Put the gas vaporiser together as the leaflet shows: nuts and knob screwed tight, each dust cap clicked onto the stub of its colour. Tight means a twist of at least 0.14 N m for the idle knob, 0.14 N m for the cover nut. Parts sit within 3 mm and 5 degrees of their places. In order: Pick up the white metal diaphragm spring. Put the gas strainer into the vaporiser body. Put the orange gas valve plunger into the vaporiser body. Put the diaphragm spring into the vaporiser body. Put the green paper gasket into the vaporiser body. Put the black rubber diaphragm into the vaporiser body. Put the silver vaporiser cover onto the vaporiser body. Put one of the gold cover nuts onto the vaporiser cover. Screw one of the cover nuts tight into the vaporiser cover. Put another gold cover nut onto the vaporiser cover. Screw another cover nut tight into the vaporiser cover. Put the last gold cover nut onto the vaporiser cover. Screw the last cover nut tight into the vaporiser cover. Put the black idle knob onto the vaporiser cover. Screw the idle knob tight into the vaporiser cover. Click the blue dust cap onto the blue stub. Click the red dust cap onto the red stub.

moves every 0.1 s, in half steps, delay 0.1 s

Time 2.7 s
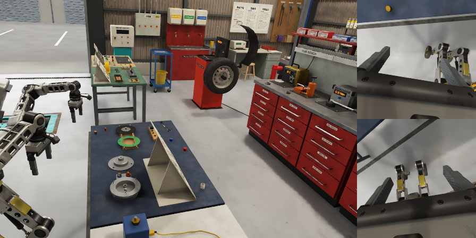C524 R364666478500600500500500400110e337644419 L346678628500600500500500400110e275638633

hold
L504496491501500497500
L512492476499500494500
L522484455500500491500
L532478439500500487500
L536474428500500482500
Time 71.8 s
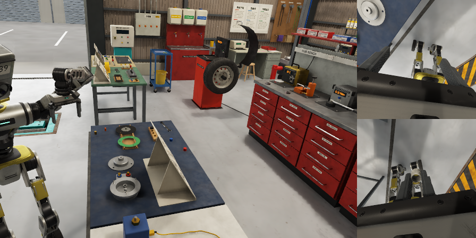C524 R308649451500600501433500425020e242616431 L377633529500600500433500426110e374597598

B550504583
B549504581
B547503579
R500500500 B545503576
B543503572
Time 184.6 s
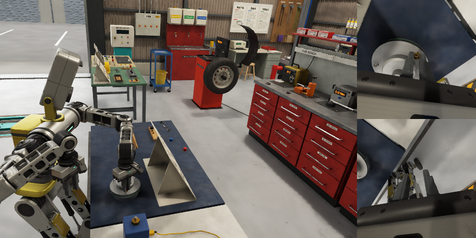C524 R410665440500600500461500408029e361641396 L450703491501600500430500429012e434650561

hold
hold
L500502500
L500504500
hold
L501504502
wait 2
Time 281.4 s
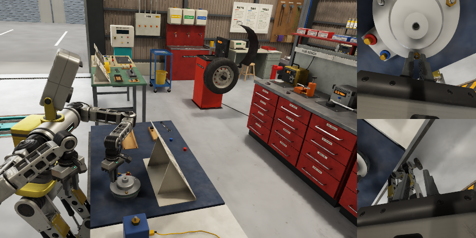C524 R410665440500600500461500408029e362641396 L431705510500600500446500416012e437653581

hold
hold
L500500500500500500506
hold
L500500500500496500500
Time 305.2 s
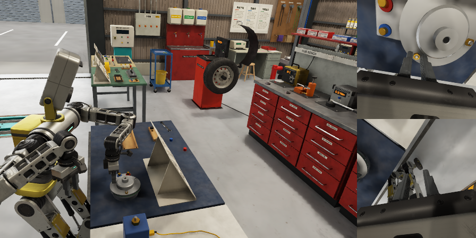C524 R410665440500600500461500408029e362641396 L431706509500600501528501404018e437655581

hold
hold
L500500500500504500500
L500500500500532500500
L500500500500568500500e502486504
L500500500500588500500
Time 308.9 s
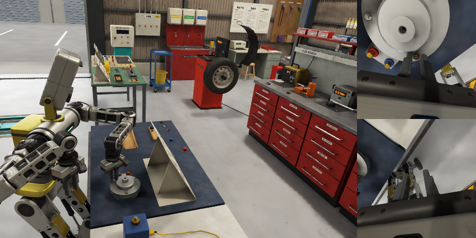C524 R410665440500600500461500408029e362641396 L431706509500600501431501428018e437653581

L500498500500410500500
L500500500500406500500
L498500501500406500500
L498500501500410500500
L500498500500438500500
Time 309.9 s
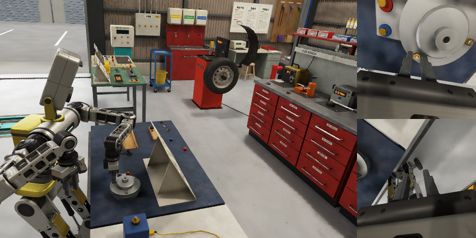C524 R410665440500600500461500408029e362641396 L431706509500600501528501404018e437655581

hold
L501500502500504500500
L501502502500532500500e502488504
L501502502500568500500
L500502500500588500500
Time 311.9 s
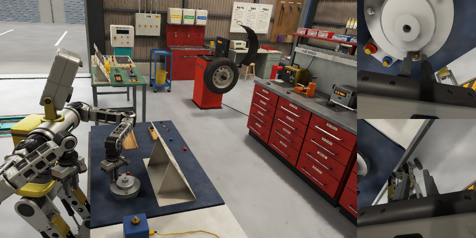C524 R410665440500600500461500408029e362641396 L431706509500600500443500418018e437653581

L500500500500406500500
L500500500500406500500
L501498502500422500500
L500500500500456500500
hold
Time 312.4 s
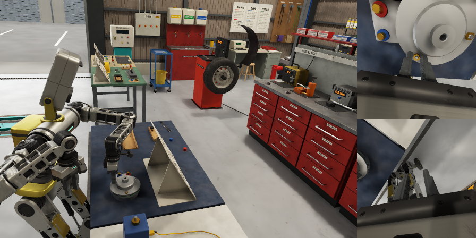C524 R410665440500600500461500408029e362641396 L431706510500600500522500402018e437655581

hold
L500500500500500500491
hold
hold
hold
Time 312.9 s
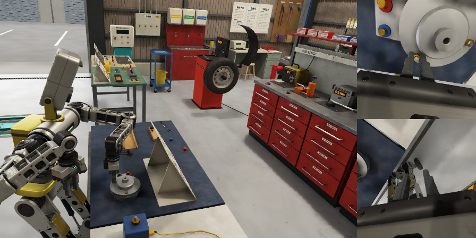C524 R410665440500600500461500408029e362641396 L431706509500600500528500404012e437655581

L500500500500516500500
L500500500500552500500e502486499
L500500500500580500500
L500500500500592500500
L500500500500594500500
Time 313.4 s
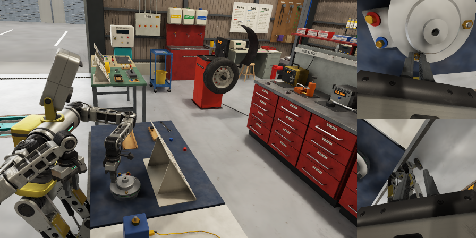C524 R410665440500600500461500408029e362641396 L431706509500600500486500401012e437653581

L500500500500594500500
L500500500500578500515
L500500500500544500506
hold
hold
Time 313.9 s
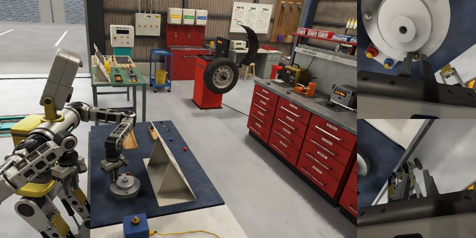C524 R410665440500600500461500408029e362641396 L431706509500600500430500428018e437653581

L500500500500484500500
L500500500500450500500
L498500501500420500500e500500500
L498500501500408500500
L500500500500406500500
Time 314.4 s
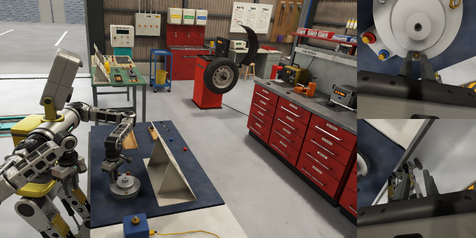C524 R410665440500600500461500408029e362641396 L431706509500600500465500406018e437653581

L500500500500406500500
L500500500500420500500
L500500500500456500500
hold
hold
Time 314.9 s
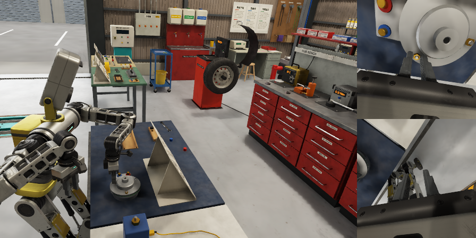C524 R410665440500600500461500408029e362641396 L431706510500600500528500404018e437655581

L500500500500500500491
hold
hold
hold
L498500501500514500500
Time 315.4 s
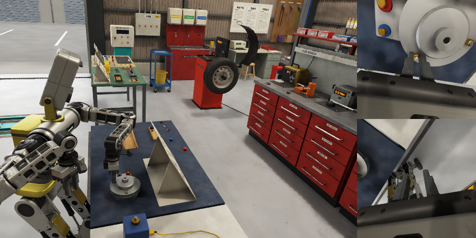C524 R410665440500600500461500408029e362641396 L431706509500600500528500404012e437655581

L498500501500550500500
L498500501500582500500
L498500501500594500500e501488497
L498500501500594500500
L498500501500594500500
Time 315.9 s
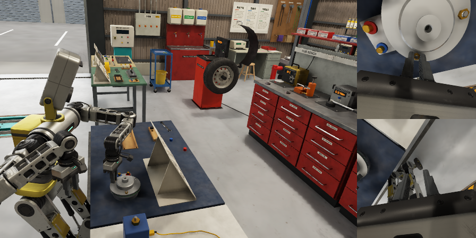C524 R410665440500600500461500408029e362641396 L431706509500600500469500405012e437654582

L498500501502578499506
L498500501503544501500
hold
hold
L502500499500484500500
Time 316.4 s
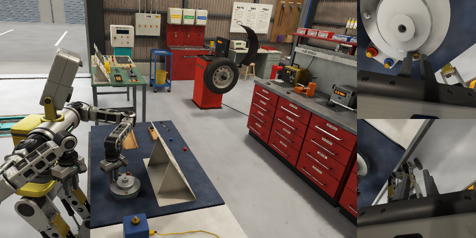C524 R410665440500600500461500408029e362641396 L431706510500600501430501428018e437653581

L502500499499448498500
L500500500499420498500e500500500
L498500501500408500500
L500500500500406500500
L500500500500406500500
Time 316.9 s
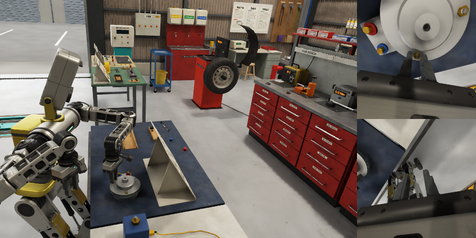C524 R410665440500600500461500408029e362641396 L431706510500600501482501402018e437653581

L500500500500420500500
L499500498500456500500
hold
L500500500
L500500500498500501491
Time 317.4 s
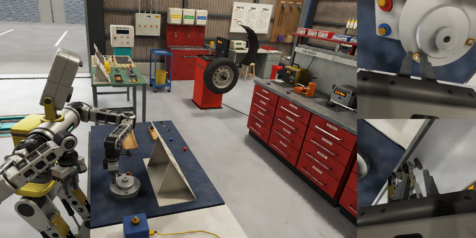C524 R410665440500600500461500408029e362641396 L431706509500600501528501404018e437655581

hold
L500500500500500500500
hold
L500500500500516500500
L500500500500550500500
L500500500500580500500e502486499
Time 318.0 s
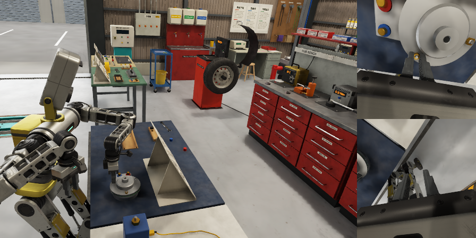C524 R410665440500600500461500408029e362641396 L431706509500600500524500403012e437655581

L500500500500592500500
L500498500500594500500
L502498499500594500500
L502498499500580500500
L502498499500544500500
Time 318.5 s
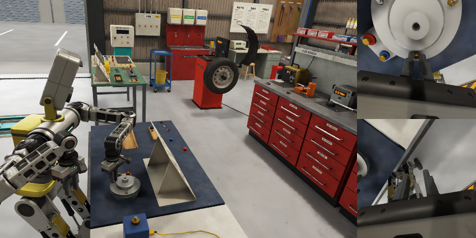C524 R410665440500600500461500408029e362641396 L431706510500600501446500416012e437653581

hold
hold
L501498497499500498514
L501498497499500498506
hold
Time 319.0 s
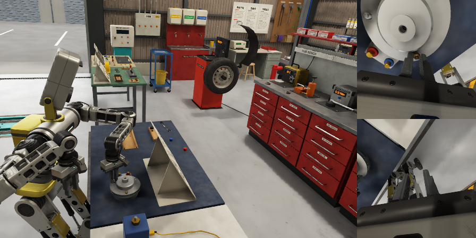C524 R410665440500600500461500408029e362641396 L431706509500600501430501428027e437653581

hold
L499500503500496500500
L499500503500468500500
L501500502500432500500e500500500
L500500500500412500500
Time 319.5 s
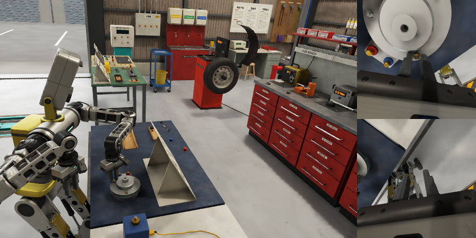C524 R410665440500600500461500408029e362641396 L431706510501600500437501422018e437653581

L500500500500406500500
L500500500500406500500
L500500500500408500500
L499500498500438500500
L500500500498474501500
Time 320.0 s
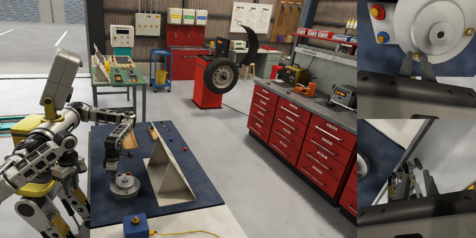C524 R410665440500600500461500408029e362641396 L431706510500600501517501401018e437655581

hold
L500500500500500500491
hold
hold
hold
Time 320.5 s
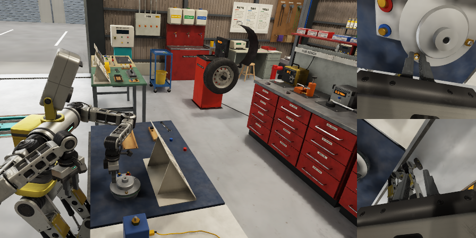C524 R410665440500600500461500408029e362641396 L431706509500600500528500404012e437655581

L498500501500504500500
L498502501500532500500e501492502
L501502502500568500500
L501500502500588500500
L503500501500594500500
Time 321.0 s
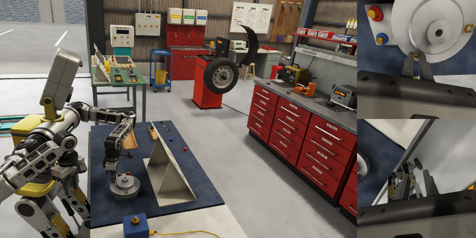C524 R410665440500600500461500408029e362641396 L431706510500600500495500400012e437654581

L502502499500594500500
L502502499500590500506
L502502499502562499500
hold
L497500499500474500500e501494502
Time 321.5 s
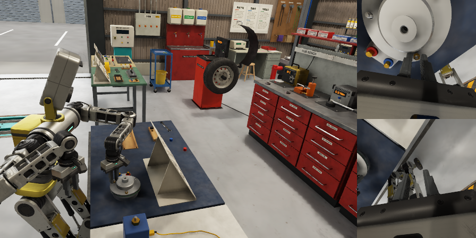C524 R410665440500600500461500408029e362641396 L431706509500600501431501428018e437653581

L497498499500432500500
L500498500500410500500
L500500500500406500500
L501500502500406500500
L500500500500408500500
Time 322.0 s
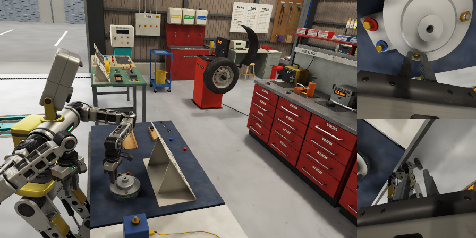C524 R410665440500600500461500408029e362641396 L431706509500600501491501400018e437654581

L502500499500438500500
L500500500500474500500
L500500500
L500500500500500500491
hold
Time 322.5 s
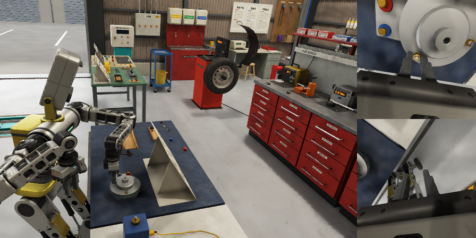C524 R410665440500600500461500408029e362641396 L431706510500600501528501404016e437655581

L500500500500504500500
L500500500500532500500e502488504
L500500500500568500500
L500500500500588500500
L499500498500594500500
